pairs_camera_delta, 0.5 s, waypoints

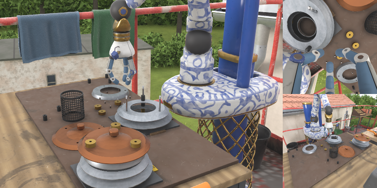R -68 -52 1273, 1 94 34, -74 -22 64, 30, tips 0 -23 147, 20 12 146, -20 12 147. Base. Camera 1361, 0 -93 -36

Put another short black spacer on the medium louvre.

position x=-192 y=+4 z=+24 rotation rx=+0.7 ry=+30.3 rz=+12.1 grip=+1 thumb thumb_x=+0 thumb_y=+0 thumb_z=+0 index index_x=+0 index_y=+0 index_z=+0 middle middle_x=+1 middle_y=-1 middle_z=+0 | base forward=+0 left=+0 turn_left=+0.0
